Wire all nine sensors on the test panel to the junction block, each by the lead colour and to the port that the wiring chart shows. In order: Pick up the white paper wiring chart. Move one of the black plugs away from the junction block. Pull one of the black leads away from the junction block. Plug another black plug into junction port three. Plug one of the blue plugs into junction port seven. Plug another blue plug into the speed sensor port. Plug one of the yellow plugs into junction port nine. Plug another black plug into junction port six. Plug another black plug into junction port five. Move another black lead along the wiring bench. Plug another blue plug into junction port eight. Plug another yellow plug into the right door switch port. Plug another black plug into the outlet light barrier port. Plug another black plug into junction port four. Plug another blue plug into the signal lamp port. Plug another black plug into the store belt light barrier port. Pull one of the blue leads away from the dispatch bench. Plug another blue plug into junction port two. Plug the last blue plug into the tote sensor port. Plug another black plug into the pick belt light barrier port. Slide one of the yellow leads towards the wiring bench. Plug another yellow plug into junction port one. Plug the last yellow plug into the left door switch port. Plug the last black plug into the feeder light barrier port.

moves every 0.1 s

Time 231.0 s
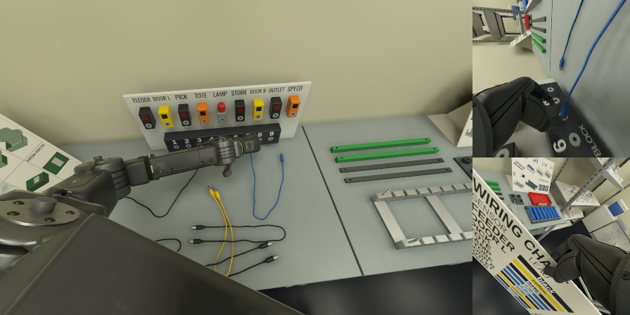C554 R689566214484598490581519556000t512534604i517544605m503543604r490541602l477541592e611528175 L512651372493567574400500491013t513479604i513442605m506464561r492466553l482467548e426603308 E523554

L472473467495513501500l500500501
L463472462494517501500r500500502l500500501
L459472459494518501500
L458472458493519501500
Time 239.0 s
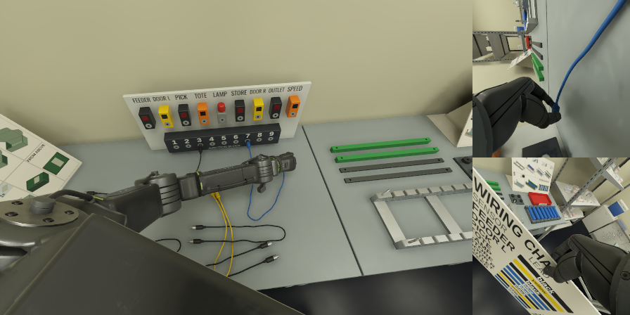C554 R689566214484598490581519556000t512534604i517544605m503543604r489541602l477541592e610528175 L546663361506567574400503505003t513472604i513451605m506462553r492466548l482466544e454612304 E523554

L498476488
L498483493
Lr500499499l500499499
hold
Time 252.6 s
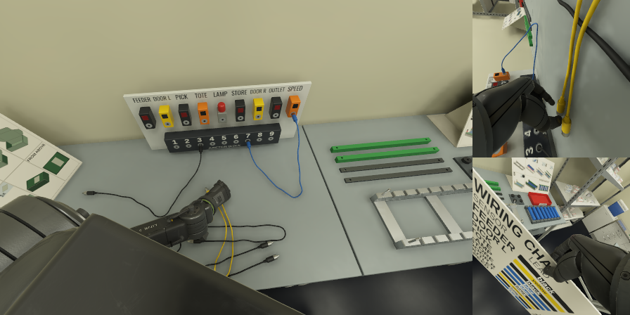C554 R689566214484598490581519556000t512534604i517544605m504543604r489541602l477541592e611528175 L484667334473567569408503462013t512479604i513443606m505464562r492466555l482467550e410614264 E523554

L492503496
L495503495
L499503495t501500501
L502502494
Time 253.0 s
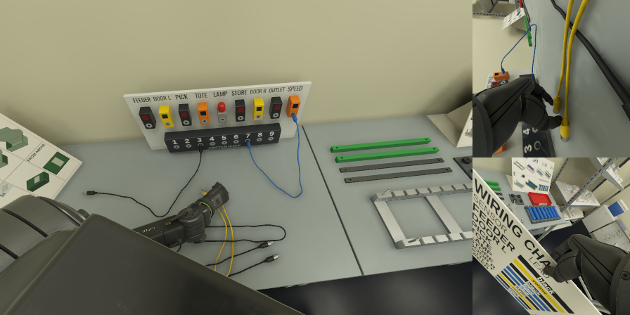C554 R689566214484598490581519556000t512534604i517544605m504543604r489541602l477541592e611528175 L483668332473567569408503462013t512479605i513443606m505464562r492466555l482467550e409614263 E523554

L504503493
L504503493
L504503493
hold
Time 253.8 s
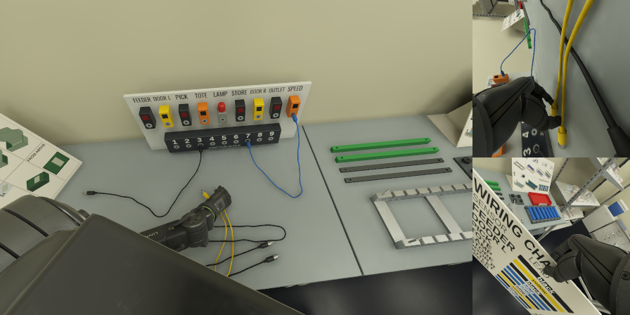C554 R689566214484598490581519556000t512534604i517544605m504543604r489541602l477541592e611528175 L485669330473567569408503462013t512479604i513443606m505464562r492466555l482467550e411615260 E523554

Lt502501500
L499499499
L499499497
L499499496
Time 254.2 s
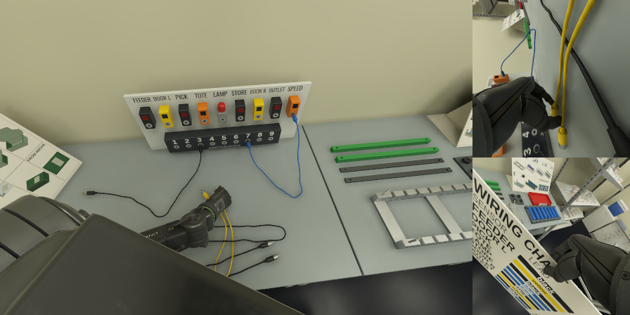C554 R689566214484598490581519556000t512534604i517544605m504543604r489541602l477541592e611528175 L485669329473567569408503462013t513479604i513443606m505464562r492466555l482467550e411615260 E523554

L499499497
hold
hold
Lt500498500i500503500
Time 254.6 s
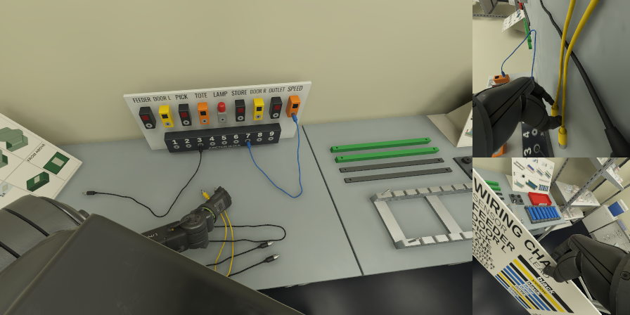C554 R689566214484598490581519556000t512534604i517544605m504543604r489541602l477541592e611528175 L485669329473567569408503462013t513479604i513443606m505464562r492466555l482467550e410615260 E523554

Lt499496500i500505500
Li500506500
Lt499496500i500506500
Lt500497500i501506500
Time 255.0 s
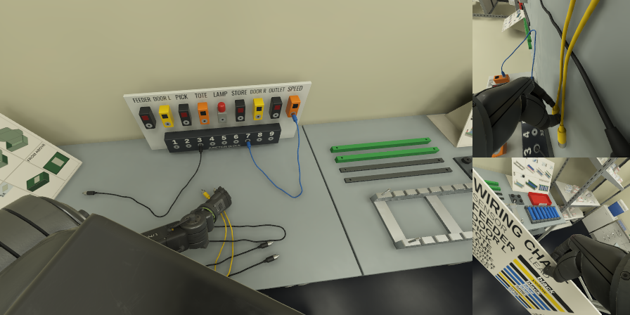C554 R689566214484598490581519556000t512534604i517544605m504543604r489541602l477541592e611528175 L485669329473567569408503462006t512475604i513449606m505464562r492466555l482467550e410615260 E523554

Lt500497500i501506500
hold
Lt501496499i501506498
Lt501490497i501510495m500500498r500500498l501500498
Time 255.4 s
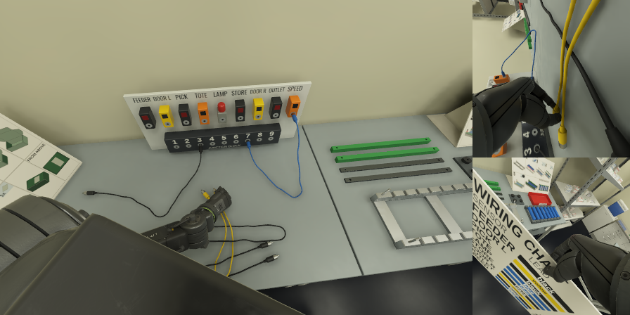C554 R689566214484598490581519556000t512534604i517544605m504543604r489541602l477541592e611528175 L485668329473567569408503462004t513474604i514452606m505464562r492466555l482467550e410615260 E523554

Lt501486496i502513494m500500497
Lr500500497
Lm500500497l501500498
Lt502487496r500500498
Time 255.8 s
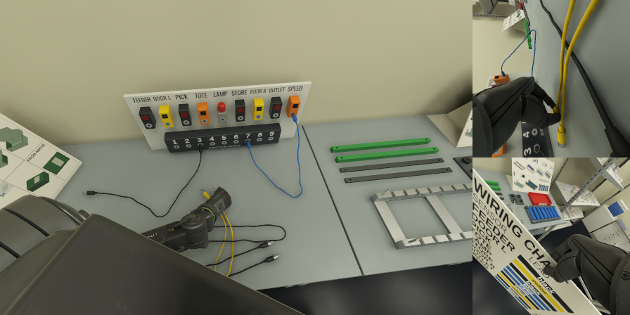C554 R689566214484598490581519556000t512534604i517544605m504543604r489541602l477541592e611528175 L485669329473567569408503462003t512474604i513453605m505464559r492466552l483467548e410615260 E523554

Lm500500497r500500498l501500498
hold
Lm500500497r500500498l500500498
hold
L500498496
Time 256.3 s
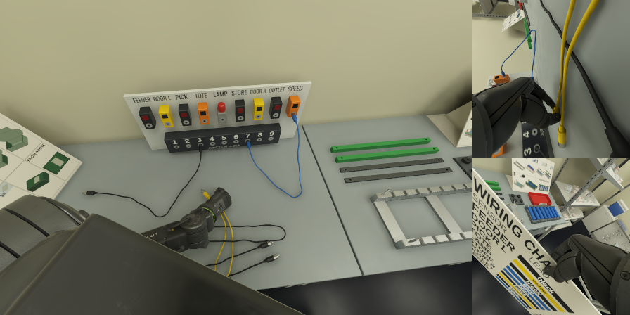C554 R689566214484598490581519556000t512534604i517544605m504543604r489541602l477541592e611528175 L485669329473567569408503462003t513474604i513453605m505463555r492466550l483467545e410615260 E523554

L503495490m500500498r500499498l500499499
L505489485e499499495
L506481484e497498496
L505476485m500499499r500499499l500499499e496497497
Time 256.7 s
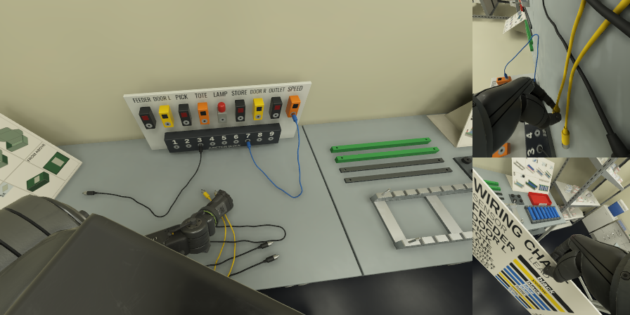C554 R689566214484598490581519556000t512534604i517544605m504543604r489541602l477541592e611528175 L486665325473567569408503462003t513474604i513453605m505463554r492465548l482466544e410615258 E523554

L504475488e496498497
L502480491e497498498
L501488495
Lt502486496r499499499l500499499
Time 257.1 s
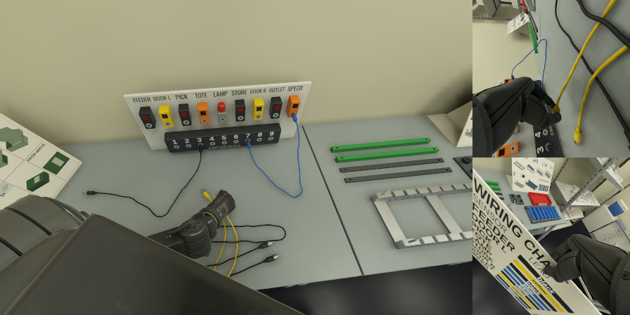C554 R689566214484598490581519556000t512534604i517544605m504543604r489541602l477541592e611528175 L488658321473567569408503462003t513474604i513453605m505462553r492465548l482466543e409614258 E523554

hold
hold
hold
L499490497
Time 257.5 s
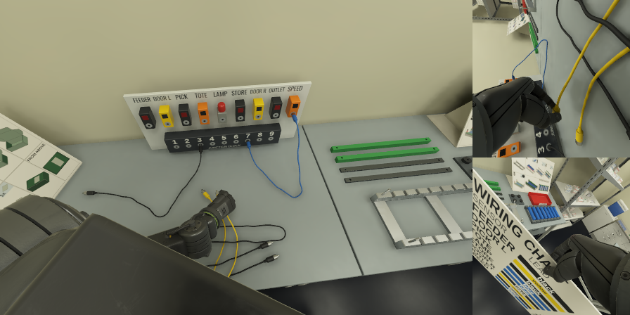C554 R689566214484598490581519556000t512534604i517544605m504543604r489541602l477541592e611528175 L488658321473567569408503462003t513473604i513453605m505462553r491464547l482465542e409614258 E523554

L501479494
L509469498500501500500
L520466506500503500500
L532474520500506500500
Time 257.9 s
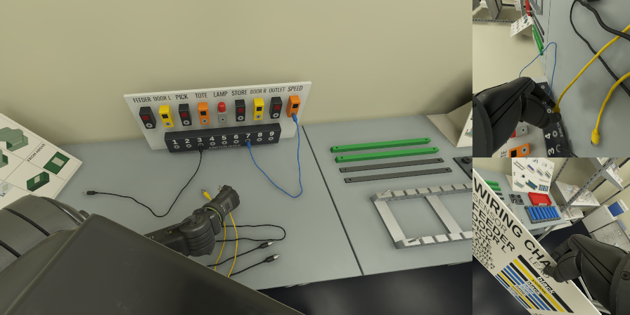C554 R689566214484598490581519556000t512534604i517544605m504543604r489541602l477541592e611528176 L492648322474567570407503463003t513473604i513453605m505462553r491464547l482465542e410614259 E523554

L541484531500507501500
L546493539499508501500
L548498542499509501500
L548500542499509500500
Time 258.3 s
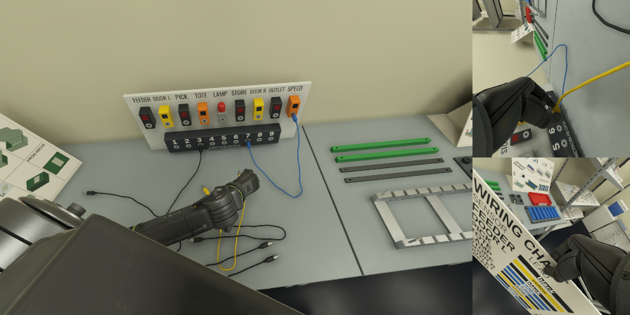C554 R689566214484598490581519556000t512534604i517544605m504543604r489541602l477541592e611528175 L506646332479567571404501471003t513473604i513453605m505462553r491464547l482465542e422620272 E523554

L548502541500509500500
L548504541500509500500
L548506541500509500500
L547508541499509499500
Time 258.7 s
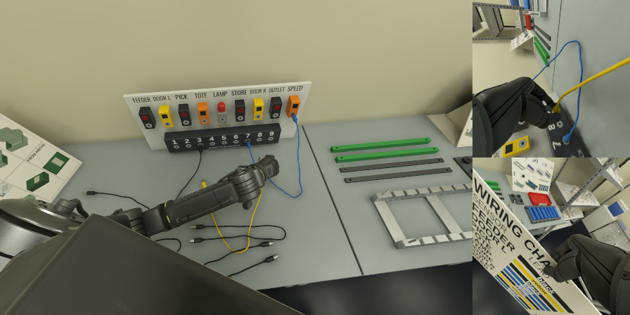C554 R689566214484598490581519556000t512534604i517544605m504543604r489541602l477541592e611528175 L525648348486567573402500481003t513473604i513453605m505462553r491464547l482465542e437621285 E523554

L544510540499508499500
L533512539499507499500
L520513537
L507514536500503499500
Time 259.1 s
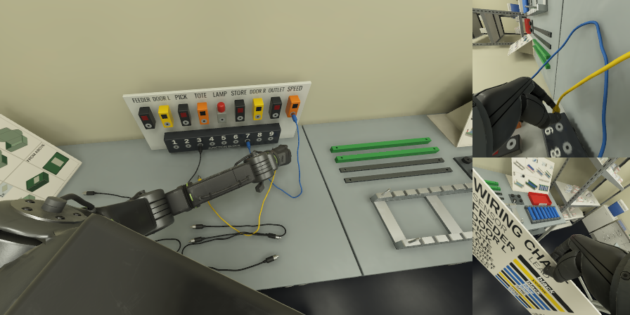C554 R689566214484598490581519556000t512534604i517544605m504543604r489541602l477541592e610528175 L537652361491567573401500488003t513473604i513453605m505462553r491464547l482465542e449618295 E523554

L499514535
L495513533
L495511528
L496507518
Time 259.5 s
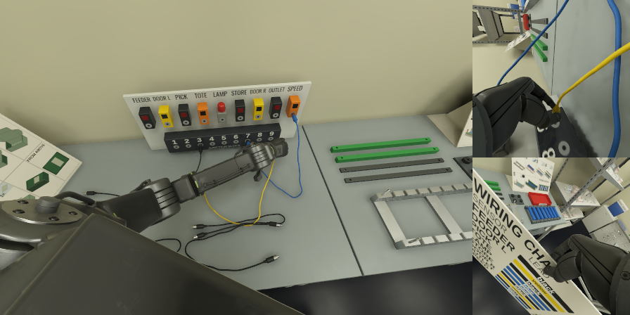C554 R689566214484598490581519556000t512534604i517544605m504543604r489541602l477541592e610528175 L536656372492567574401500489003t513473604i513453605m505462553r491464547l482465542e453615300 E523554

hold
hold
hold
hold
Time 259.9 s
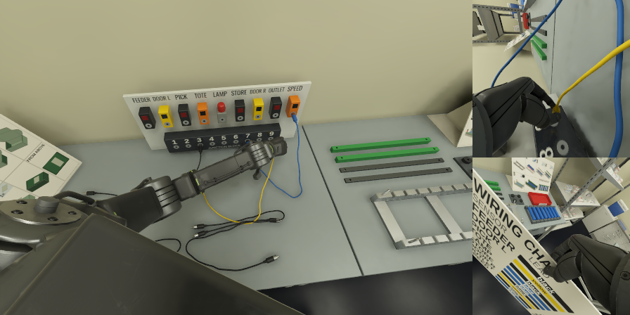C554 R689566214484598490581519556000t512534604i517544605m504543604r489541602l477541592e610528175 L536657373492567574401500489003t513473604i513453605m505462553r491464547l482465542e453614301 E523554

hold
L499499502
L500498504
L500498505t502486495i502511496
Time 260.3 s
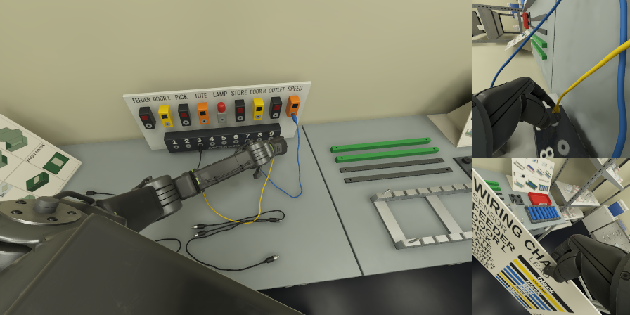C554 R689566214484598490581519556000t512534604i517544605m504543604r489541602l477541592e610528175 L536657374492567574401500489003t513473604i513453605m505462553r491464547l482465542e454614302 E523554

L500499505
L499499504
L499499504
L498499504
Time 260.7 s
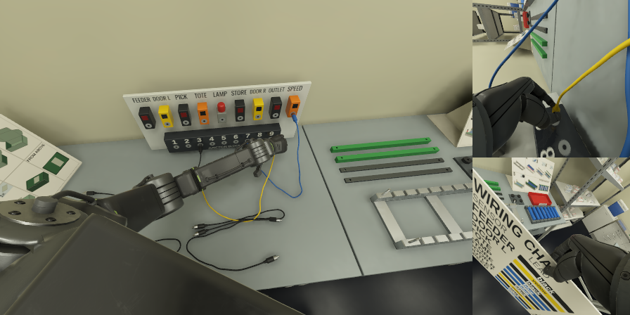C554 R689566214484598490581519556000t512534604i517544605m504543604r489541602l477541592e610528175 L537656375492567573401500489002t513472604i514452605m505462553r491464547l482465542e454613303 E523554

L498500505
hold
hold
L498500502
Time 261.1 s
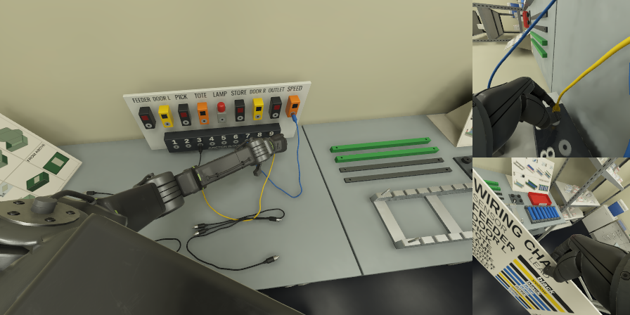C554 R689566214484598490581519556000t512534604i517544605m504543604r489541602l477541592e610528175 L537657377492567573401500489002t514472604i514452605m505462553r491464547l482465542e455613304 E523554

hold
Lt500488496i502513496
hold
hold
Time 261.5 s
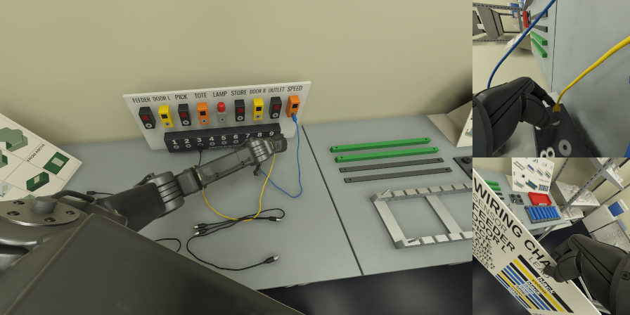C554 R689566214484598490581519556000t512534604i517544605m504543604r489541602l477541592e610528175 L537657377492567573401500489002t514472604i514452606m505462553r491464547l482465542e455613304 E523554

Rt499530482m500494496r502495498
Lt500481492i503521490r500500501l500501501
Lt502471485i505530482
L497500503t502470484i506531481
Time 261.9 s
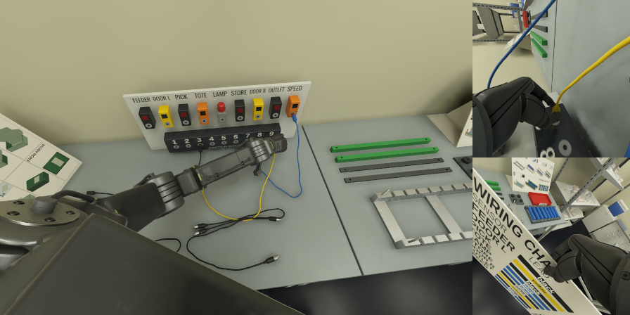C554 R689566214484598490581519556000t512534604i517544605m503543604r489541602l477541592e610528175 L537657377493567573401500489002t514472604i514453606m505462553r491464547l481465543e455613304 E523554

L496500505t503468484i506531482
L494500508t503469484r500500499l500499500
L493500510
L493500511
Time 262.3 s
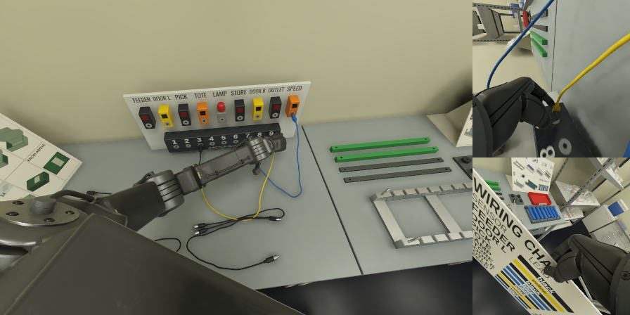C554 R689566214484598490581519556000t512534604i517544605m503543604r489541602l477541592e610528176 L536657378493568573401501490001t514471603i514452606m505462553r491464547l481465543e455612305 E523554

hold
hold
hold
hold
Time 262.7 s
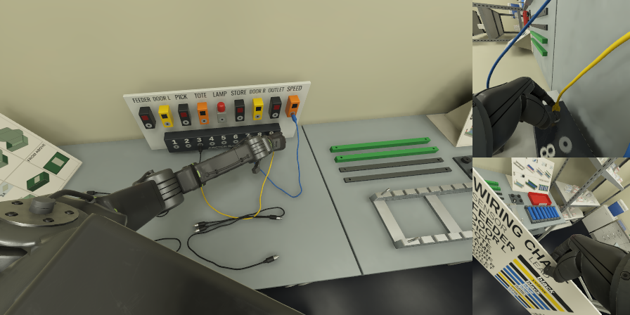C554 R689566214484598490581519556000t512534604i517544605m503543604r489541602l477541592e610528176 L536656379493568573401501490001t514471603i514452606m505462553r491464547l481465543e454612306 E523554

Li506532481
hold
hold
L497501503
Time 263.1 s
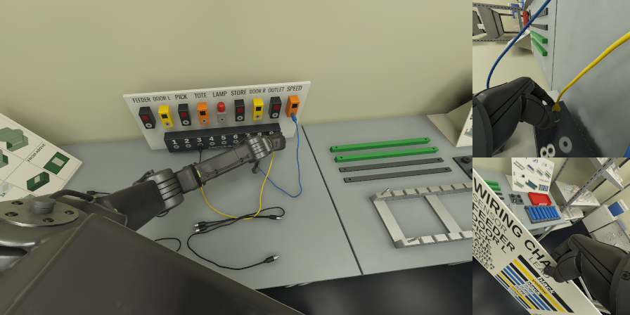C554 R689566214484598490581519556000t512534604i517544605m503543604r489541602l477541592e610528176 L536656379493568573401501490001t514471603i514452606m505462553r491464547l481465543e454612306 E523554

L498501501
L499501498
L501500496
L501500496
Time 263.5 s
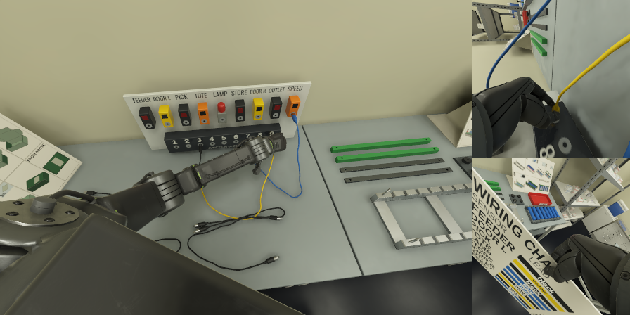C554 R689566214484598490581519556000t512534604i517544605m503543604r489541602l477541592e610528175 L536657377492567574401500489001t512471603i514452606m505462553r491464547l481465543e455612304 E523554

hold
hold
L499499498t504474488i506529485
L499499500t501488496i502513495
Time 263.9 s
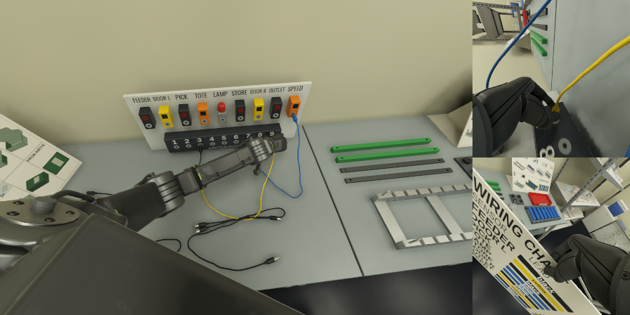C554 R689566214484598490581519556000t512534604i517544605m503543604r489541602l477541592e611528175 L537657377492567574401500489002t512471604i513452606m505462553r491464547l481465543e455612303 E523554

Lt500501500i500499500
hold
Lt500501500i500498500
Lt500501500i500498500
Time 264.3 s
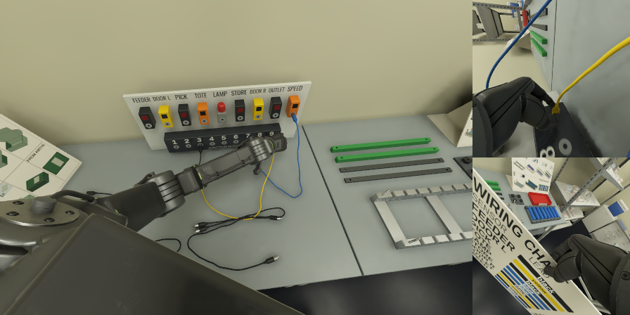C554 R689566214484598490581519556000t512534604i517544605m503543604r489541602l477541592e610528175 L537657377492567574401500489006t511475604i513450606m505462553r491464547l481465543e455612304 E523554

Lt500503499i499495499
L499498499t501507500i499492500m500500503r500502502l500500501
L498490496m500501504r500502505l501502503
L497482491t501502501i500496500m500501507r500501504l501502505
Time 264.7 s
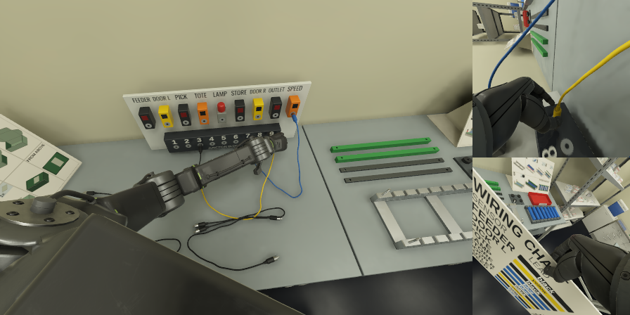C554 R689566214484598490581519556000t512534604i517544605m503543604r489541602l477541592e610528175 L536655377492567574401500489015t512481604i512443606m506463556r491466550l481466545e455612304 E523554

L489477486m500500504r500500503l501501503
Rt500530483m501495498 L478477483499501500500m500499503r500500502
L461479479498502500500m500500502l500500501
L446482477497503500500m500500502r500500502e438491496
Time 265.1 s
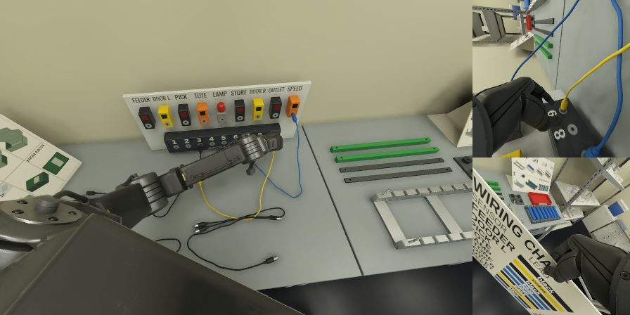C554 R689566214484598490581519556000t512534604i517544605m503543604r489541602l477541592e610528175 L529648371493568573400500491014t512479604i513442606m506463560r491466553l482466548e445612303 E523554

L437484475497504500500l500500501e430485494
L433485474497505500500m500500502r500500502l500500501
L433486473496505500500
L433486473496506500500
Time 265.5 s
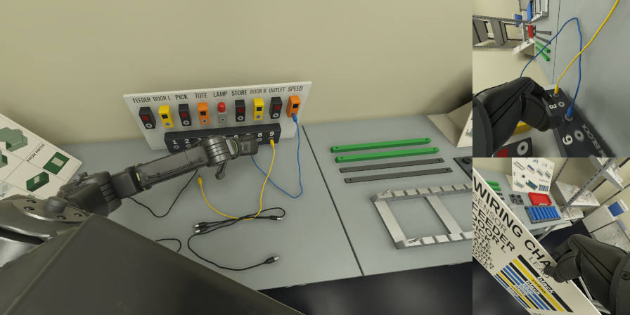C554 R689566214484598490581519556000t512534604i517544605m503543604r489541602l477541592e611528175 L507643362498571571400500496014t512479604i513442606m506463562r491466555l481466549e421606300 E523554

L434486473496507500500r500500501l501500501
L433485474497508500500
L432486473497509500500
Rm501494497 L432485474497510500500l500501501
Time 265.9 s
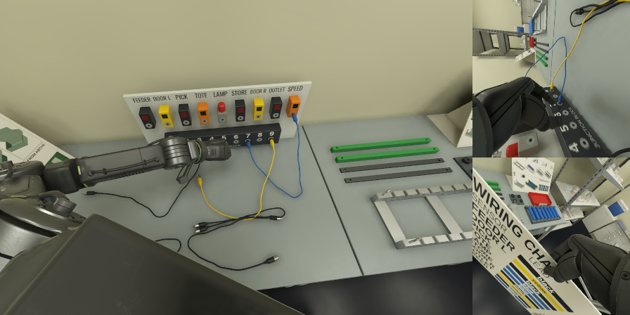C554 R689566214484598490581519556000t512534604i517544605m503543604r489541602l477541592e611528175 L485638353504573568400500506014t512479604i513442606m506463563r491466555l482467550e398589296 E523554

L432486474496511501500
L435485475496512501500
L445487478497511501500
L455489481497510500500
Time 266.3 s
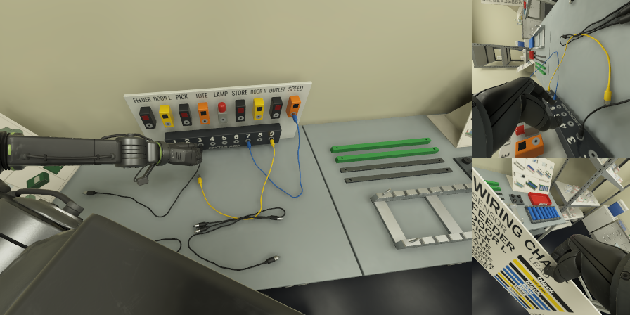C554 R690566214484598490581519556000t512534604i517544605m503543604r489541602l477541592e611528175 L466633346512575564402500519014t512479604i513442606m506463563r491466556l482467551e386559293 E523554

L460492483497508500500
L458492483498508500500e492465481
L450491480498510501500
L444489477497512501500
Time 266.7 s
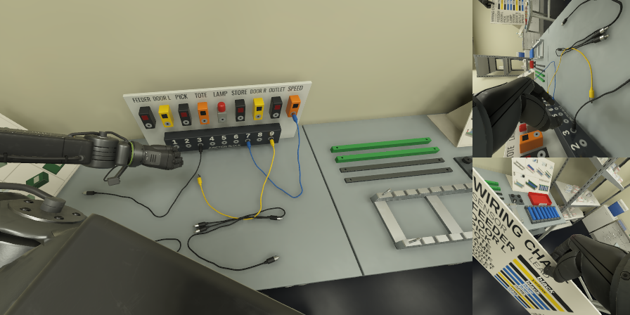C554 R690566214484598490581519556000t512534604i517544605m503543604r489541602l477541592e611528175 L452630340519577561404500529014t512479604i513442606m506463563r491466556l482467551e383544288 E523554

L447490478497512501500
L457492483497510501500
L474495491
L487498496
